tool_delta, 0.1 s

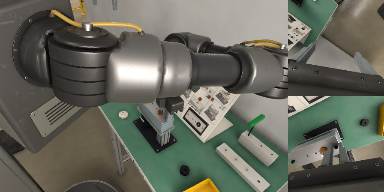R 86 556 487, -1 100 1, 40 1 -92, 17. L -178 298 928, 0 100 0, -83 0 55, 110. Base. Camera 1554, 0 68 73, 100 0 0

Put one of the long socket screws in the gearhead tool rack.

R500500500500500500497 L500500500 B500500500
